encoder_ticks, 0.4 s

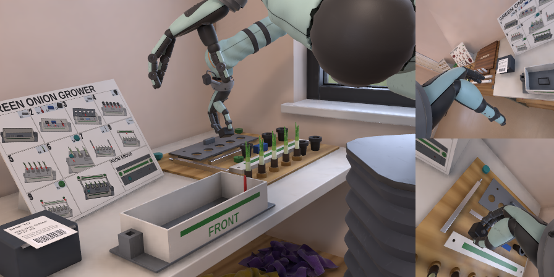R joints 42 91 -62 97 105 -79 98, 373 -483 114, -33 37 -87, 47 -73 -49, 23, tips 12 21 105, 20 56 105, 5 56 105. L joints 72 48 -43 119 104 -131 119, 457 114 334, 0 0 -100, -100 0 0, 81, tips 13 10 103, 18 -89 104, 3 -90 105. Torso joints 357. Base. Camera 454 818 421, -2 -97 -25, -100 3 -5
2524,3084,1341,3154,3243,1145,3161,23,12,21,105,20,56,105,5,56,105,2863,2594,1556,3403,3226,557,3399,81,13,10,103,18,-89,104,3,-90,105,357,0,0,2048

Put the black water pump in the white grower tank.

2634,2957,1303,3199,3247,991,3358,8,14,38,100,19,46,103,5,48,102,2864,2594,1556,3403,3227,557,3400,81,13,10,103,18,-89,104,3,-90,105,357,0,0,2048
